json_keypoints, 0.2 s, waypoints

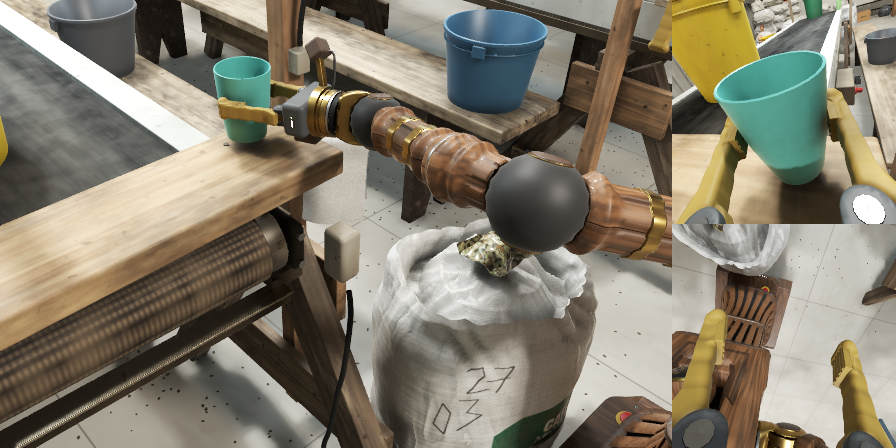R 375 -144 958, 0 0 -100, 0 -100 0, 100. L 706 475 924, 94 32 -7, 32 -95 0, 71. Camera -31 983 1344, 59 -55 -59, -68 -74 1
{"right": {"points": [375.0, -143.9, 1077.7, 375.0, -84.2, 957.5, 374.9, -204.2, 957.8]}, "left": {"points": [592.6, 435.8, 932.4, 720.6, 431.8, 924.5, 691.1, 517.6, 924.1]}}

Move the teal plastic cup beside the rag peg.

{"right": {"points": [374.9, -144.2, 1077.6, 375.0, -84.4, 957.6, 374.9, -204.4, 957.7]}, "left": {"points": [607.6, 410.0, 928.4, 734.2, 399.8, 920.4, 712.4, 481.8, 920.0]}}
